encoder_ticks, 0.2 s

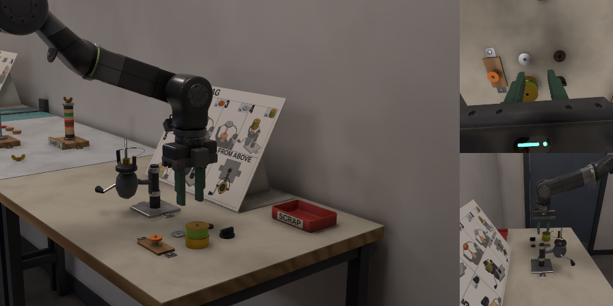R joints -12 58 51 0 70 -96, 724 73 83, 0 0 -100, 95 31 0, 37. Torso joints 488. Camera 364 -1087 469, 35 91 -23, 93 -36 1
1913,2714,2630,2048,2846,950,37,488

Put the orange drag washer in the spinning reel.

1926,2658,2730,2048,2805,938,37,488
